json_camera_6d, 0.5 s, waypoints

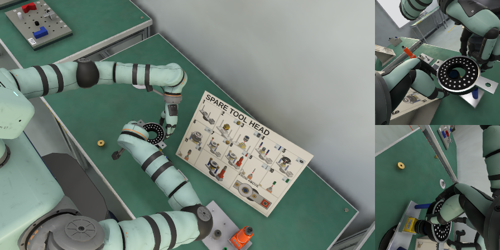R -171 43 1062, 18 44 88, -37 -80 47, 27, tips 13 12 105, 12 66 105, 5 37 63. L -87 21 1087, -37 60 71, -36 -80 49, 25, tips 12 -14 104, 12 -66 105, 5 -36 62. Base. Camera 1080, 10 -55 -83
{"right": {"position": [-0.171, 0.043, 1.062], "rotation": [-0.914, 0.406, -0.017, -0.366, -0.802, 0.472], "gripper": 0.027, "thumb": [0.013, 0.012, 0.105], "index": [0.012, 0.066, 0.105], "middle": [0.005, 0.037, 0.063]}, "left": {"position": [-0.087, 0.021, 1.087], "rotation": [-0.856, 0.073, -0.513, -0.358, -0.797, 0.485], "gripper": 0.025, "thumb": [0.012, -0.014, 0.104], "index": [0.012, -0.066, 0.105], "middle": [0.005, -0.036, 0.062]}, "base": [0.000, 0.000, 0.000]}

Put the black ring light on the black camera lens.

{"right": {"position": [-0.151, 0.075, 1.071], "rotation": [-0.912, 0.410, -0.005, -0.362, -0.800, 0.479], "gripper": 0.011, "thumb": [0.003, 0.029, 0.101], "index": [0.012, 0.052, 0.103], "middle": [0.005, 0.037, 0.063]}, "left": {"position": [-0.078, 0.056, 1.094], "rotation": [-0.853, 0.075, -0.516, -0.363, -0.796, 0.484], "gripper": 0.010, "thumb": [0.027, -0.032, 0.100], "index": [0.015, -0.052, 0.103], "middle": [0.005, -0.037, 0.063]}, "base": [0.000, 0.000, 0.000]}
